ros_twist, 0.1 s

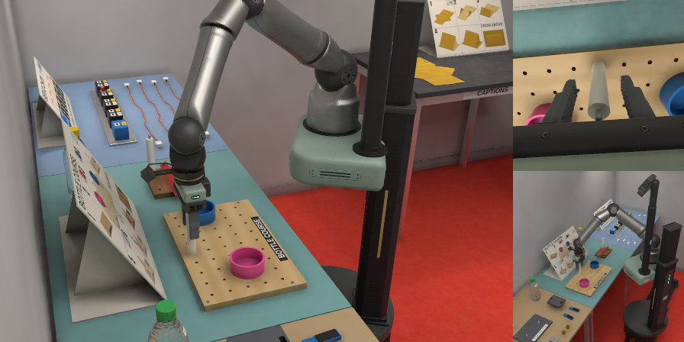R 322 490 808, 0 0 -100, 50 -86 0, 52. Base. Camera -13 1596 1546, 15 -88 -46, -98 -17 1

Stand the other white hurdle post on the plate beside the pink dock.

twist: {linear: {x: 0.000, y: -0.001, z: 0.171}, angular: {x: 0.00, y: 0.00, z: 0.00}}
gripper: {position: 0.052}
cmd_vel: {linear: {x: 0.000, y: 0.000}, angular: {z: 0.00}}
